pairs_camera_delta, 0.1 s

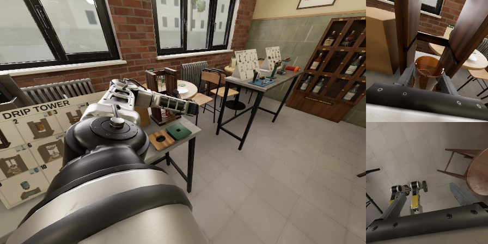R 397 335 -17, 0 81 58, 50 50 -71, 110. L -83 -99 734, -59 -18 79, 79 -36 50, 57. Base. Head 60 35. Camera 465, 0 -81 -58

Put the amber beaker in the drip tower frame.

R: position x=+0 y=+0 z=+0 | L: position x=-19 y=-9 z=+25 rotation rx=+0.1 ry=+0.2 rz=+0.1 grip=-10 | base forward=+0 left=+0 turn_left=+0.0 | head pan=-0.1 tilt=+0.0
